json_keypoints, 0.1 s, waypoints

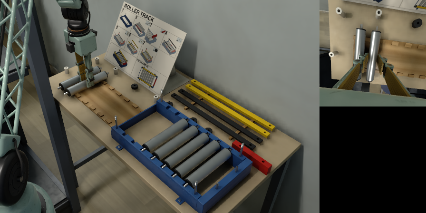R 593 468 46, 0 0 -100, 0 -100 0, 37. Camera -42 -694 990, 52 55 -65, 73 -68 0
{"arm": {"points": [592.9, 468.0, 166.2, 592.9, 496.3, 46.2, 592.8, 439.4, 46.3]}}

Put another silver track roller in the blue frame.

{"arm": {"points": [593.9, 453.9, 206.0, 593.4, 477.5, 86.0, 593.5, 430.1, 86.1]}}
